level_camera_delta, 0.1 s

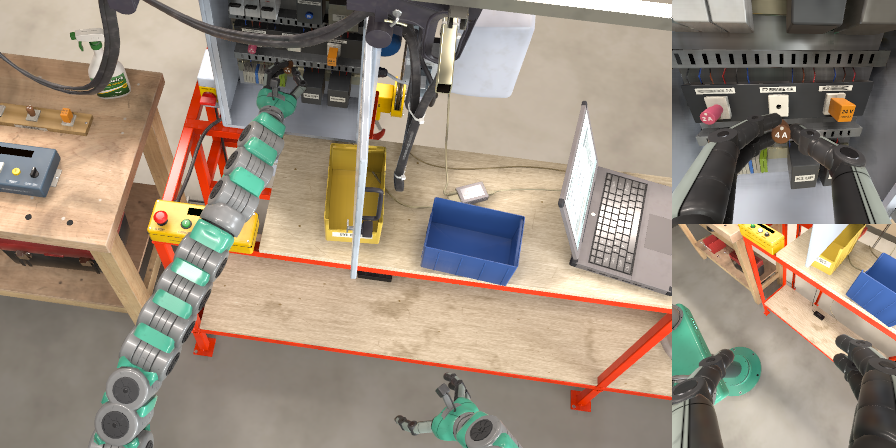R 205 1475 400, -36 77 53, 81 -3 59, 112, tips 0 -65 146, 12 64 147, -12 64 147. L -91 1416 1190, 23 10 97, 97 5 -24, 9, tips 0 13 144, 12 -11 146, -12 -15 146. Camera 2731, 1 88 48, 100 -2 0

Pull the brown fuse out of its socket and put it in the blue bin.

R500500500500500500493t500503500i500495500m500495500 L502499470480505501491t500479489i500517491m500518492
